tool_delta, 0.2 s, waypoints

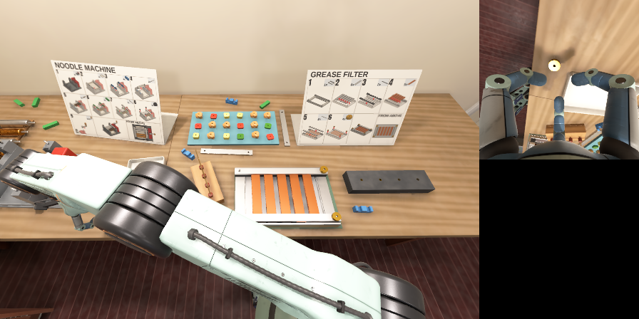R -429 615 201, 1 100 0, 23 0 97, 43, tips 0 -29 132, 25 14 132, -25 15 133. Base. Head 0 57. Camera 696, 0 84 54, 100 0 0

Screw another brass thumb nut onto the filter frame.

R500500515500501496499t500500500i500500500m500500500 B500500500
